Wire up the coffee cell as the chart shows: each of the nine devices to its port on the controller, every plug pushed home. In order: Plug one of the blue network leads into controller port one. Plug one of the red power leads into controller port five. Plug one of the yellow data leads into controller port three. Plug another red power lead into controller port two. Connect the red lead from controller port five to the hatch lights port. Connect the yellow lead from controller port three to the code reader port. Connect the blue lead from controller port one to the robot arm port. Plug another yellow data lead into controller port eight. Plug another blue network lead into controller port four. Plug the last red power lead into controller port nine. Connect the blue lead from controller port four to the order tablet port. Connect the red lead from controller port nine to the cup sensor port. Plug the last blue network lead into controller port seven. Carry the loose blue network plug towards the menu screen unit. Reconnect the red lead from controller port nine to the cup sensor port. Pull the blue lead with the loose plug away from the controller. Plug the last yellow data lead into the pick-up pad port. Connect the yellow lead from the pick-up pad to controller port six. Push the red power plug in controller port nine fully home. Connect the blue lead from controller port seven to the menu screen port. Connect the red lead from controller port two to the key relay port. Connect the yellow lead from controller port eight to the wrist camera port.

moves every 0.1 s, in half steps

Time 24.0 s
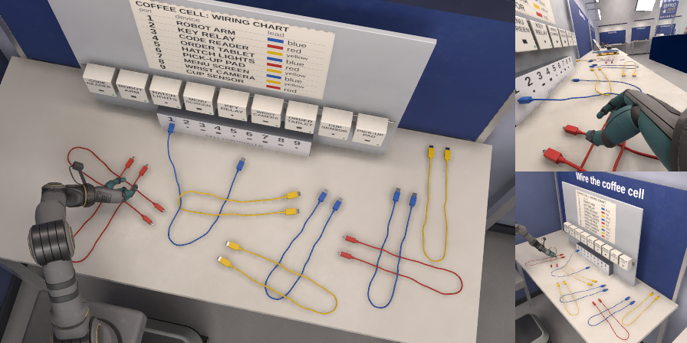C568 R407925411539565566586500449015t513520605i513559605m505536562e387839344

hold
hold
R500500500
hold
R500502500
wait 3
R512502517
R523506535
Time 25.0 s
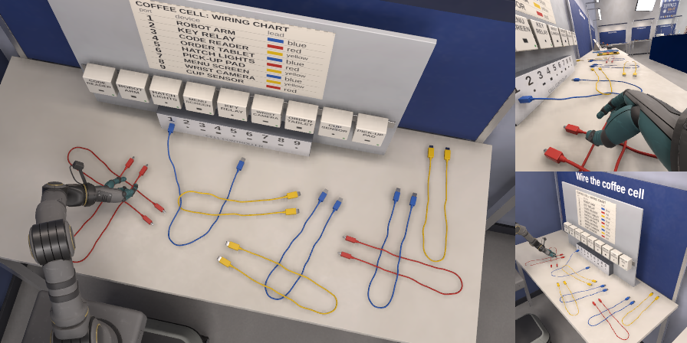C568 R408926412539565566586500449015t513520605i513559605m505536562e387839345

R533514553
R536522558
R529532548
R522536534
R512532517
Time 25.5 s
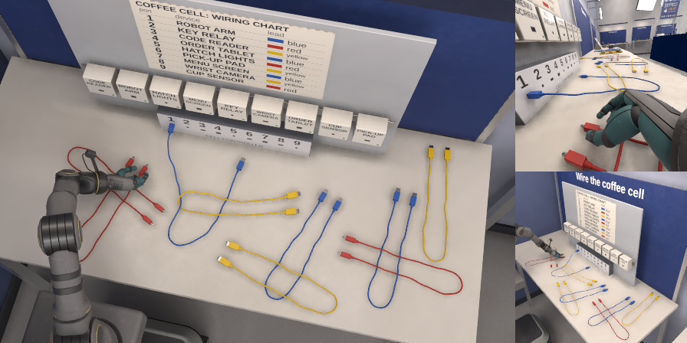C568 R414932422539565566586500449015t513520605i513559605m505536562e388846351

R507524508
R503514502502498501500
hold
hold
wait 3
Rt500505500i500495500
